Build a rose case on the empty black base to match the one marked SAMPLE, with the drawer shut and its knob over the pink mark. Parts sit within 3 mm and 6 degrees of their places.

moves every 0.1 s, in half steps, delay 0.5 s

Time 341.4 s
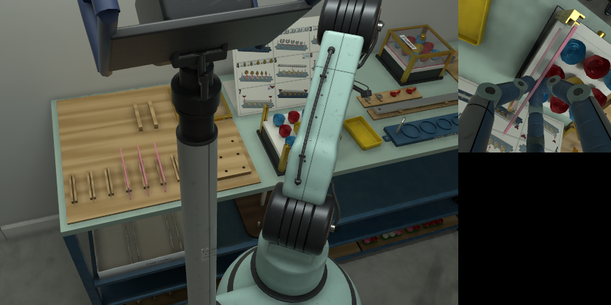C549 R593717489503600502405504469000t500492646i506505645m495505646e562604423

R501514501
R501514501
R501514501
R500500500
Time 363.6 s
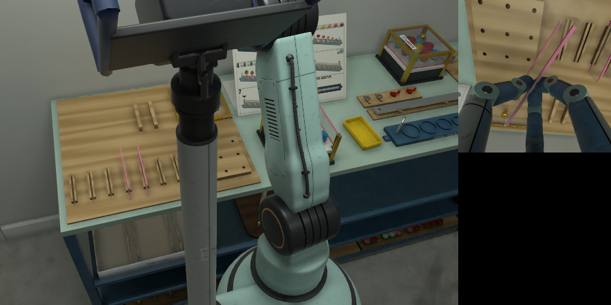C549 R496709465499600499401499510000t500490646i505503646m495503645e527593405

R533498519500530500500
R537498520499532499500
R541500522497530500500
R547500525499530501500
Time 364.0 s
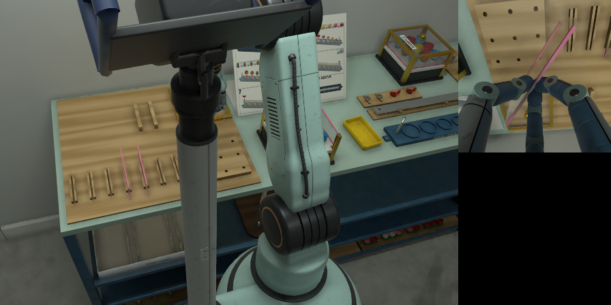C549 R501708468499600498406499533000t500490646i505503646m495503645e529593406

R561500531500530500500
R571498536500532500500
R576500539500530500500
R580502540499530499500
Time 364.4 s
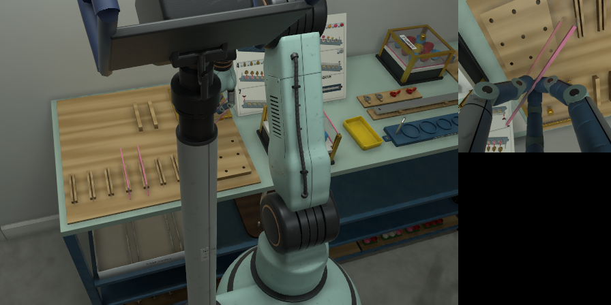C549 R509707473498600498418499557000t500490646i505503646m495503645e532593408

R583502541499528499500
R587500545500528500500
R587502545500528500500
R587504545499528499500
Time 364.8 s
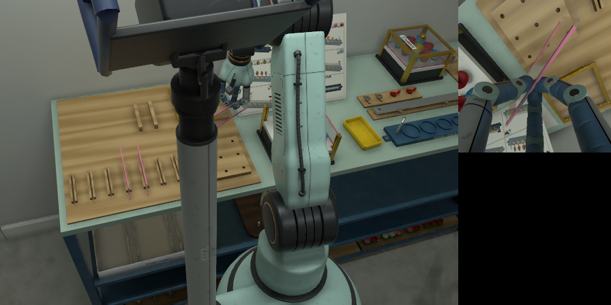C549 R520707479496600497431499572000t500490646i505503646m495503645e535594411

R587502545499528499500
R586500544500526500500
R578504538501518499500
R564510531
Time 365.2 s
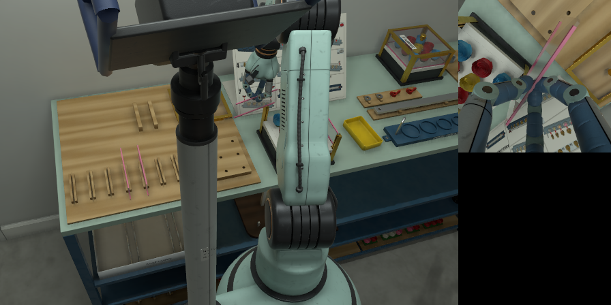C549 R538707488495600497448500586000t500490646i505503646m495503645e541598417

R540516520
R518520508
R506514503
R500506500500500500500
